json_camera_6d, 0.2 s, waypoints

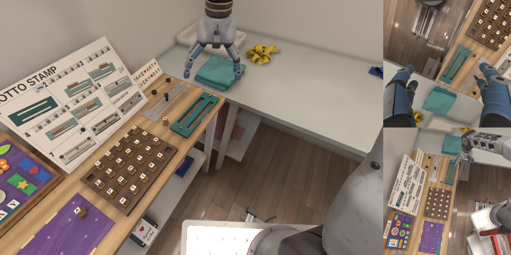R 59 -163 525, 0 63 78, -100 -5 4, 126, tips 18 -72 147, 18 71 147, -18 71 147, -18 -71 147. Base. Head 2 52. Camera 578, 0 -61 -79
{"arm": {"position": [0.059, -0.163, 0.525], "rotation": [-0.060, 0.776, -0.628, -0.998, -0.047, 0.037], "gripper": 0.126, "thumb": [0.018, -0.072, 0.147], "index": [0.018, 0.071, 0.147], "middle": [-0.018, 0.071, 0.147], "ring": [-0.018, -0.071, 0.147]}, "base": [0.000, 0.000, 0.000], "head": [0.040, 0.910]}

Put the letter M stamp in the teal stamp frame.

{"arm": {"position": [0.024, -0.142, 0.535], "rotation": [-0.133, 0.711, -0.690, -0.991, -0.105, 0.083], "gripper": 0.110, "thumb": [0.018, -0.062, 0.147], "index": [0.018, 0.061, 0.147], "middle": [-0.018, 0.061, 0.147], "ring": [-0.018, -0.061, 0.147]}, "base": [0.000, 0.000, 0.000], "head": [0.042, 0.910]}
